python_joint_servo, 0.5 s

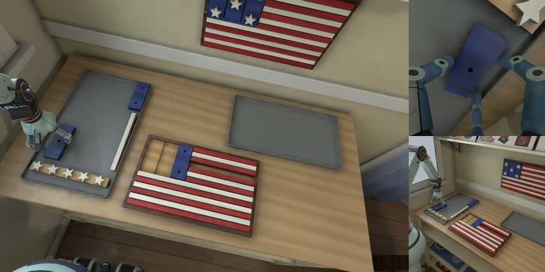R joints -21 43 103 -3 31 -63, 466 181 869, 0 0 -100, 7 100 0, 81, tips 0 -49 146, 41 24 146, -42 24 146. Torso joints 320. Base. Camera 160 -308 1647, 47 -3 -88, 14 -99 10
arm.servo_j([-0.362, 0.743, 1.796, -0.046, 0.534, -1.101])
arm.gripper.move(0.081)
arm.move_thumb(0.000, -0.049, 0.146)
arm.move_index(0.041, 0.024, 0.146)
arm.move_middle(-0.042, 0.024, 0.146)
torso.move(0.320)
base.move(0.000, 0.000, 0.000)

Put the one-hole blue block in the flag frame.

arm.servo_j([-0.362, 0.756, 1.797, -0.047, 0.520, -1.101])
arm.gripper.move(0.078)
arm.move_thumb(0.000, -0.043, 0.146)
arm.move_index(0.040, 0.023, 0.146)
arm.move_middle(-0.040, 0.023, 0.146)
